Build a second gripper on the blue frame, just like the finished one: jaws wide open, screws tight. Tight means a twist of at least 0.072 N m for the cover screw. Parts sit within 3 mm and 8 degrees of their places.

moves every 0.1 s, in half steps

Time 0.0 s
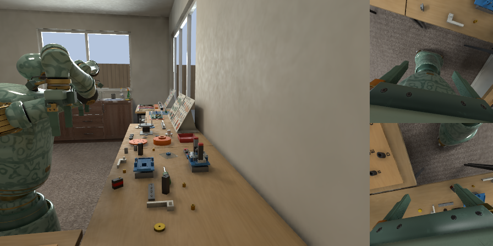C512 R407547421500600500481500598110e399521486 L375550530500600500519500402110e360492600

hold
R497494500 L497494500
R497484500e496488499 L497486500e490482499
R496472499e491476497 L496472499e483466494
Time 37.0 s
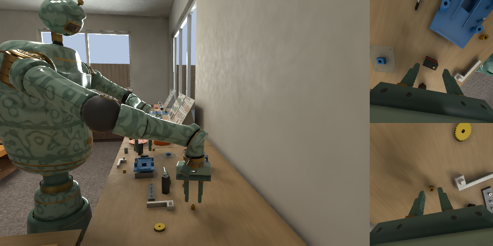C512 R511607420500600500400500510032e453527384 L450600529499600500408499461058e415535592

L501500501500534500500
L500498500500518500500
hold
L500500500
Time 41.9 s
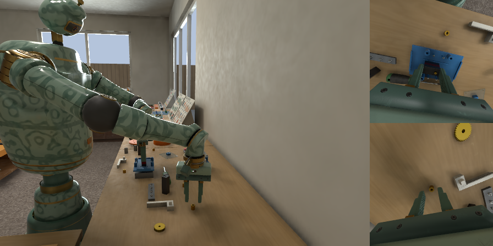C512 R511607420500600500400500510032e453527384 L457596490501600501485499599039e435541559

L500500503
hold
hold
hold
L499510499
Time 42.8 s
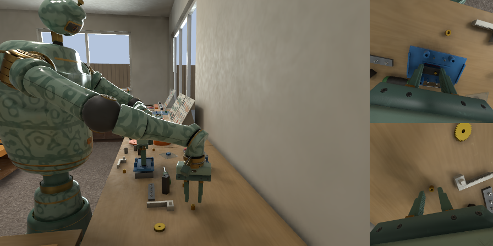C512 R511607420500600500400500510032e453527384 L457601490501600501485499599039e433544559

L499510501
hold
hold
R497510500
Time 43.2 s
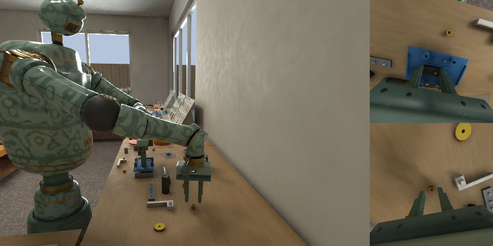C512 R511607420500600500400500510032e453527384 L457602490501600500485500599039e433545559

R497518500
R499522501
R499518501499502499500
R500514500
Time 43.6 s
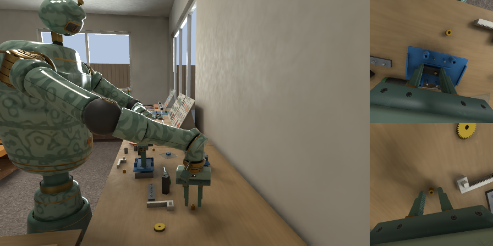C512 R511611420500600500401500510032e453529386 L457602490501600500485500599039e433545559

R500510500500500500468 L499500501503500500514
R500504500 L499500501503500500511
L500500500500500500500
hold
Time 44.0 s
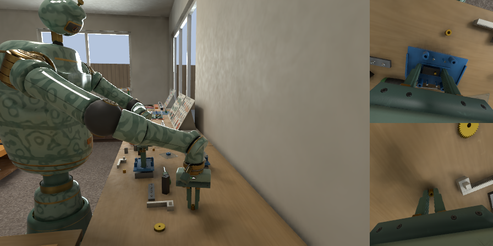C512 R511612420500600500401500510013e453530386 L457602490501600501485499599050e433545559

R500494500 L499496501
R499472501500498500500 L497474503500494500500
R493444507500496500500 L499452510500486500500
R480422528500494500500 L499446533500472500500
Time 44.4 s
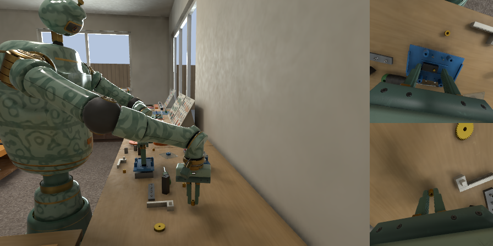C512 R511606420501600500400501509013e453527384 L457597491501600501480499598050e434542560

R468416553500492500500 L499456558500458500497
R452428577499490501500 L500472579500450500507
R441450591500490503500 L502486589500448503497
R436470599500490503500e517482525 L499494595500448503500
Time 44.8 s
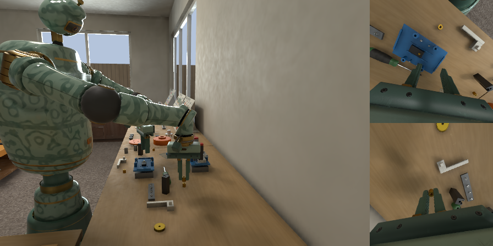C512 R501592435501600500400501502013e454520382 L457591507501600501448500586046e431536574

R434484601501490501500 L496496595500448500495
R431490604501490501500 L496498595500448500500
R429494604501490501500 L498500591501448501496
R430498605500490500500 L499500592501448501500e445484558
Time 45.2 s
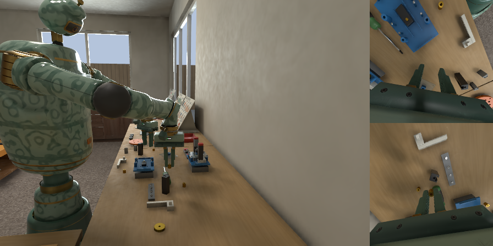C512 R487589456501600500400501495013e458519391 L456590527500600501420500559037e421531589

R434498606500490500500 L499498595500448500497
R437496606500490500500 L499500595500448500500
R438498602501490501500 L499504592500448500500
R443504595501492501500 L501508591500448500500
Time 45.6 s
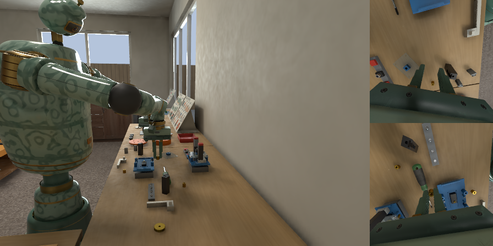C512 R473589479501600500401501488013e461520408 L456591547500600500403500524034e408527600

R451512581501494501500 L499512592500448500500
R468526553500494500500 L495520593500450500500
R482534524 L493528589500450500503
R493524507 L495542571500452500500
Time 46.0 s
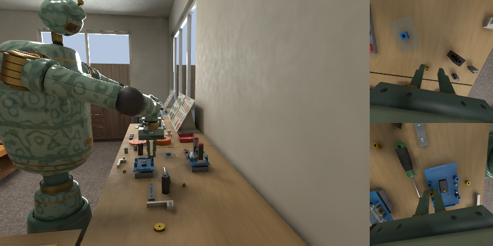C512 R466594491500600500401500484013e460524420 L455595566500600500401500486037e397523606

R499508501 L499552552500456500495
L500548531501464499500
L500538514501474499500
L497522503501488499505
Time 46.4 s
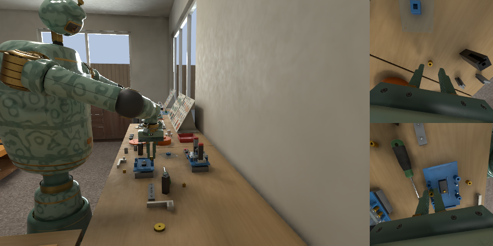C512 R465595491500600500401500484013e460524420 L455605574500600500408500460037e395526606

L499506499500496500500
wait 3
R499500499
hold
hold
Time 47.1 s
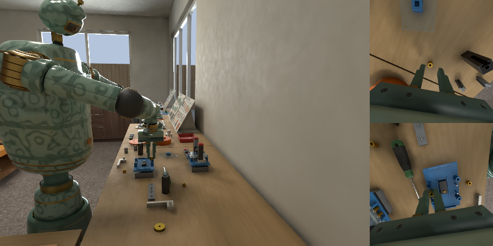C512 R465596491500600500401500484013e460524420 L455606574500600500409500458032e395526606

hold
R499504501
R499508501
R497508503
hold
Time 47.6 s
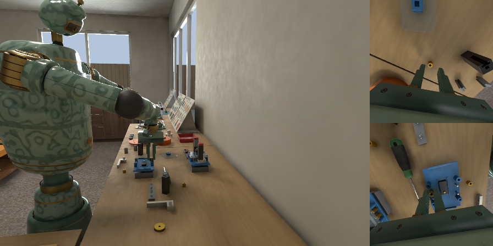C512 R465597491500600500401500484013e460525421 L455606574500600500409500459032e395526606

hold
R499500496
R501500496
R503500497
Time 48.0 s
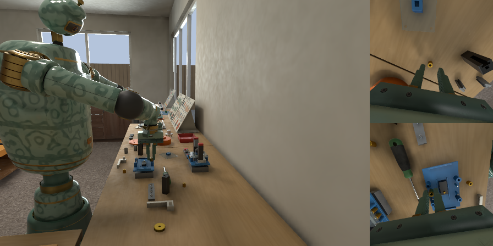C512 R465597491500600500401500484013e460525420 L455606574500600500409500459032e395526606

R500502500
R499504501
hold
R497500500
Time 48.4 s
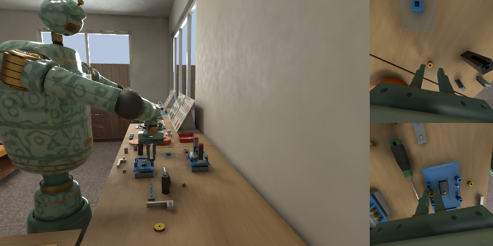C512 R465598491500600500401500484013e460526421 L455606574500600500409500459032e395526606

hold
hold
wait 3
R497498500
hold
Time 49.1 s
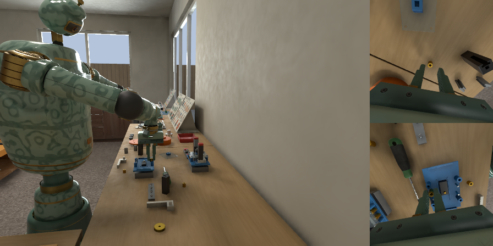C512 R465598491500600500401500484013e460526421 L455606574500600500409500459032e395526606

hold
R499500499
hold
R499502499
R497508500
R497512500
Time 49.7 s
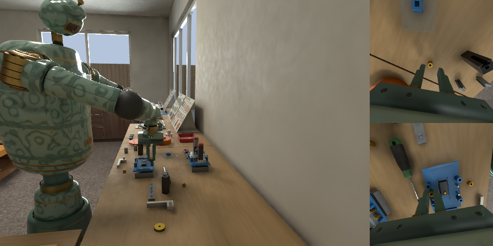C512 R465598491500600500401500484013e460526421 L455606574500600500409500459032e395526606

R497512500
R496512499
R496510499
R496508499
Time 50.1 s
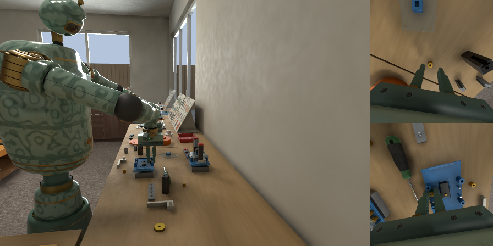C512 R465600491501600500401501484013e459528421 L455606574500600500409500459032e395526606

hold
hold
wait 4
L503504497
L508510494500502500500
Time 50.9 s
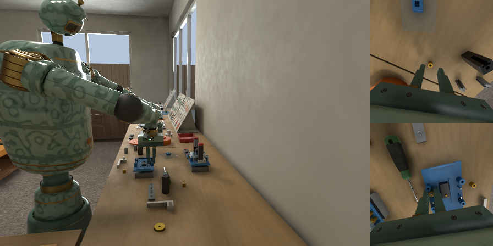C512 R465601491501600500401501484013e459528421 L456607574500600500409500458032e395526606

L507520496
L501526499
L499520499
R496502499499500501514 L499510499500500497468
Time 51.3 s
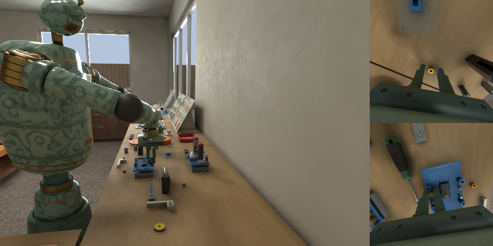C512 R465601491501600500401501484013e459528421 L457611573499600500409499459032e397529604

R496502499499500501505
R499500499 L500500500
hold
R501494499 L500494500
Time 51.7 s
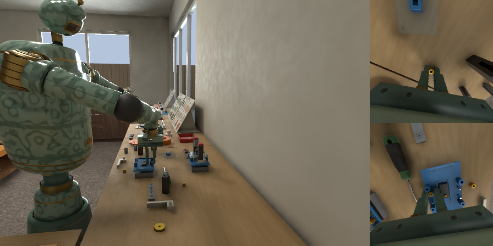C512 R465602491500600500401500484018e459528421 L457612573501600500409500459013e397529604

R503468497500502500500 L499468499500502500500
R510440490500504500504 L496436490500504500500
R538434467500508500500 L491416460501508501500
R569444442500514500505 L487412428501510501500
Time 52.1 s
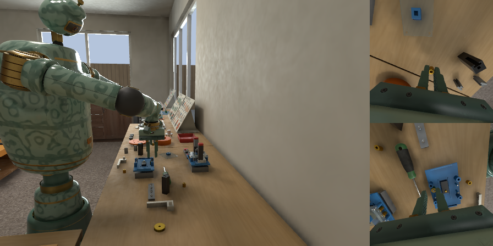C512 R469592488500600500401500487022e461522418 L456601570501600500407501462013e396525606

R590468426501516501500 L484426397500510503500
R600492419500514500505 L484446380499510501500
R600516416500514500500 L485470373499512501500
R596534417501516499500 L485484370499512501500
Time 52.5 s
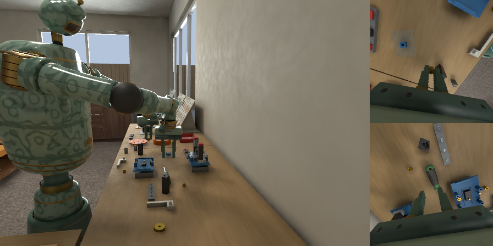C512 R489589472500600500400500498032e461519406 L453589547501600500405500469013e406526602

R580554430501516499500 L486496366500510500500
R560568444499514499500 L486502363500510500500
R535568467499510499500 L485504364500510500500
R514556486500506497500 L486504369499510501500
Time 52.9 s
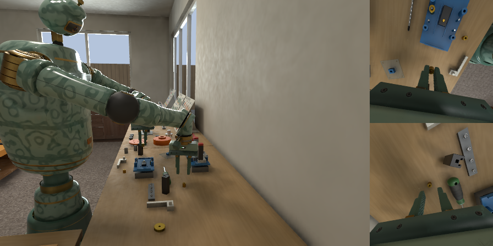C512 R502600461499600500400499508032e459527406 L451589521500600500403500476013e424532585

R503532497500504497500 L488506378497510500500
L489510394499510499500
L492522431499506499500
R499500501 L497534466499504499500
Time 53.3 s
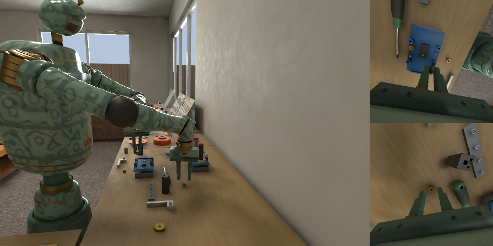C512 R503606460500600500400500510032e458529407 L449592496500600501401500483013e435536567

L497526489
hold
hold
hold
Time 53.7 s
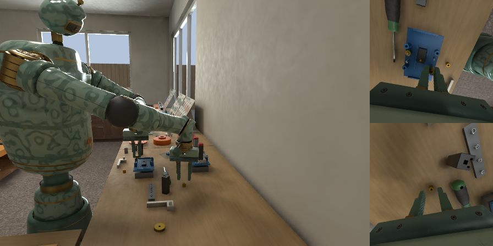C512 R503606460500600500400500510032e458529407 L449595494501600500401501484013e434539565

L499506501
L496510501499500501500
L496508499
L499504499
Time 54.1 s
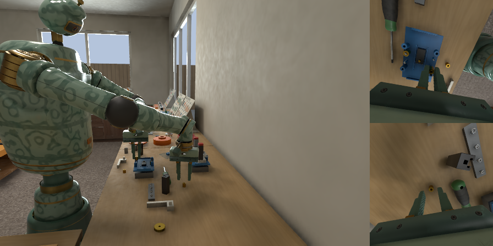C512 R503606460500600500400500510032e458529407 L448597494500600499401500484013e433540566

L500504500
L500504503
L497502503
L493500501
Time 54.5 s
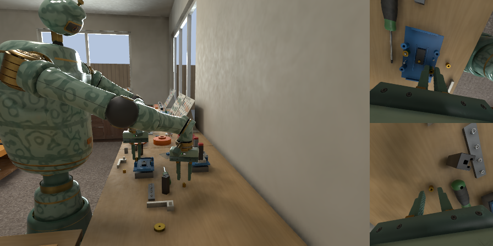C512 R503606460500600500400500510032e458529407 L448597495500600499401500484013e433540566

L494500500
L497500500
hold
hold
L500510500
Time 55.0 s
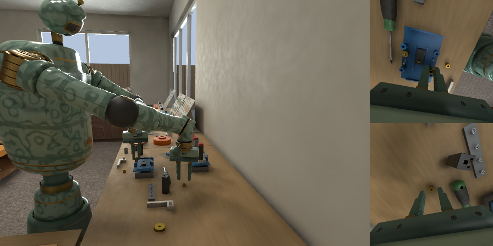C512 R503606460500600500400500510032e458529407 L448598495500600499401500484013e433540566

L499520501
L499518501
L499510501
L499504501
